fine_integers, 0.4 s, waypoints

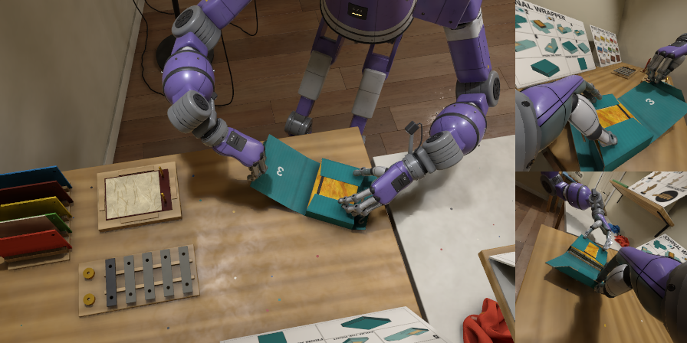R 547 -80 918, -1 17 -99, -3 98 17, 0, tips 16 42 124, 21 54 125, 3 52 125, -13 48 122. L 483 150 876, 6 -72 -70, -99 7 -15, 81, tips 17 0 125, 21 -95 125, 4 -96 125, -11 -98 121. Base. Camera 1033 138 1902, -43 -18 -88, -40 92 0
54745,-7971,91800,555,-31259,-2665,0,1552,4239,12418,2085,5411,12508,319,5230,12518,-1264,4818,12197,48329,15041,87582,16655,-19053,8589,8089,1736,31,12453,2085,-9518,12539,361,-9598,12520,-1121,-9775,12102,0,0,0

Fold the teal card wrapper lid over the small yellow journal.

54407,-3118,97042,566,-31384,1463,0,1667,5764,11831,2031,4484,12140,407,4596,12246,-1265,4814,12198,48325,15042,87182,16676,-19040,8486,8179,1549,115,12437,2076,-9452,12531,364,-9536,12520,-1270,-9633,12187,9,-13,0
